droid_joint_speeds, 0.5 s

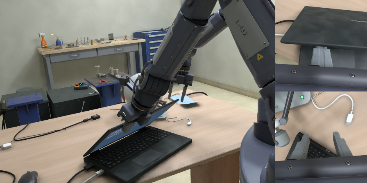R joints 53 30 21 91 -20 43 54, 453 -480 882, 23 9 -97, -95 -17 -25, 48. L joints -53 51 -29 105 -33 0 41, 525 -66 908, 57 -26 -78, -42 -91 0, 0. Torso joints 505. Camera 184 670 1262, 35 -89 -27, -94 -34 -8

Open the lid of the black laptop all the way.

[-0.17, 0.15, -0.32, 0.09, -0.34, -0.01, 0.55, 0.61, 0.07, 0.10, -0.01, -0.48, 0.02, 0.00, -0.02, 1.00, -0.001]
